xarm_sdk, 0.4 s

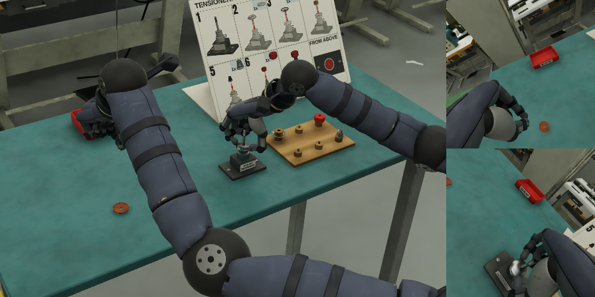R 704 2 54, -2 8 -100, 97 24 0, 19, tips 16 20 107, 18 64 108, 6 44 68, -10 42 59, -22 40 54. L 736 290 183, 1 -17 -98, -100 0 -1, 0, tips 15 -40 124, 18 -51 125, 7 -44 68, -10 -41 61, -22 -40 55. Base. Camera -95 804 852, 60 -56 -58, -67 -74 3
right.set_servo_cartesian([704.4, 1.7, 54.4, 180.0, -4.7, 104.0])
right.set_gripper_position(165)
right.move_thumb(16.2, 20.4, 106.6)
right.move_index(17.6, 63.7, 107.8)
right.move_middle(6.2, 44.3, 67.6)
right.move_ring(-9.7, 41.7, 59.3)
right.move_little(-21.9, 40.3, 53.8)
left.set_servo_cartesian([735.6, 290.5, 182.8, -179.6, -10.1, -89.8])
left.set_gripper_position(0)
left.move_thumb(14.9, -39.7, 123.6)
left.move_index(17.5, -51.3, 125.5)
left.move_middle(6.5, -43.8, 68.5)
left.move_ring(-10.0, -41.1, 61.0)
left.move_little(-21.8, -39.9, 55.0)
base.move(0.0, 0.0, 0.0)

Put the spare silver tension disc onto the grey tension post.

right.set_servo_cartesian([704.5, 1.7, 54.9, 179.9, -4.7, 104.0])
right.set_gripper_position(157)
right.move_middle(6.2, 44.3, 67.7)
right.move_ring(-9.7, 41.7, 60.3)
right.move_little(-21.4, 40.3, 54.8)
left.set_servo_cartesian([735.6, 290.4, 182.8, -179.6, -10.1, -89.9])
left.set_gripper_position(3)
left.move_thumb(15.0, -43.4, 122.4)
left.move_index(17.8, -47.5, 124.3)
left.move_middle(6.5, -43.8, 68.4)
left.move_ring(-10.1, -41.2, 61.7)
left.move_little(-21.5, -39.9, 54.8)
